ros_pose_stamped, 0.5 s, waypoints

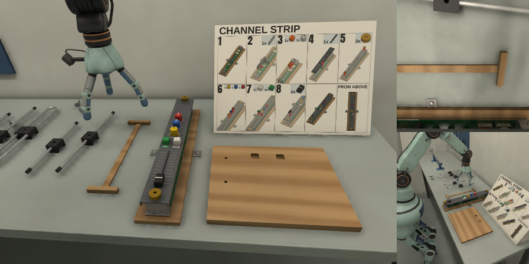R 463 224 103, 0 0 -100, 97 -23 0, 142, tips 0 -82 146, 71 41 147, -71 41 147. Base. Camera -8 -226 404, 76 34 -56, 38 -92 -5
pose: {position: {x: 0.4627, y: 0.2241, z: 0.1028}, orientation: {x: -0.784, y: -0.621, z: 0.001, w: 0.002}}
gripper: {position: 0.1421}
thumb: {thumb_x: 0.0000, thumb_y: -0.0818, thumb_z: 0.1464}
index: {index_x: 0.0710, index_y: 0.0408, index_z: 0.1468}
middle: {middle_x: -0.0708, middle_y: 0.0407, middle_z: 0.1466}
base: {forward: 0.0000, left: 0.0000, turn_left: 0.000}

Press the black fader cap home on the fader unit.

finished: true
